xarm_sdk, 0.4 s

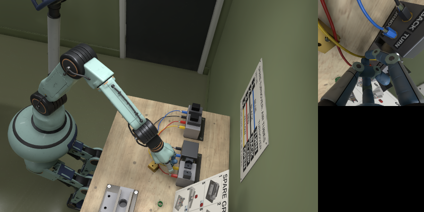R 556 -216 54, 53 -5 -84, 84 -7 54, 20, tips 0 28 102, 8 -10 141, -8 -10 141. Camera 454 -812 1137, 1 65 -76, 99 10 10
arm.set_servo_cartesian([556.5, -215.5, 54.0, 147.5, 0.3, 85.0])
arm.set_gripper_position(121)
arm.move_thumb(0.0, 28.0, 102.4)
arm.move_index(8.5, -10.3, 140.8)
arm.move_middle(-7.8, -10.5, 141.2)

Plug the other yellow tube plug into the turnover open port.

arm.set_servo_cartesian([549.4, -214.3, 50.4, 147.0, 0.5, 84.9])
arm.set_gripper_position(69)
arm.move_thumb(0.0, 28.0, 101.3)
arm.move_index(-6.6, -2.2, 136.2)
arm.move_middle(6.1, -2.3, 137.6)
